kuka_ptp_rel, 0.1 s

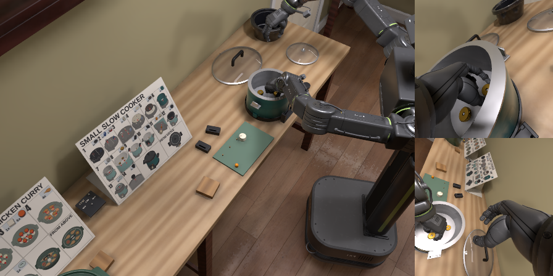R joints 114 52 -92 94 97 -70 15, 563 -199 320, -1 0 -100, 87 49 0, 35, tips 13 15 104, 20 63 105, 5 63 105, -8 34 55, -18 33 50. L joints 97 6 -114 86 77 -34 54, 515 -137 69, -14 -13 -98, -76 65 2, 12, tips 1 -22 105, 25 -56 105, 6 -38 58, -8 -34 53, -18 -34 47. Torso joints 734. Base. Camera 569 1144 1399, 12 -59 -80, -98 -19 0

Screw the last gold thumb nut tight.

R: GRIP(35.6)
L: GRIP(18.9)
L: SET_thumb({thumb_x 2.9, thumb_y -0.9, thumb_z 0.1})
L: SET_index({index_x -1.7, index_y 0.6, index_z 0.2})
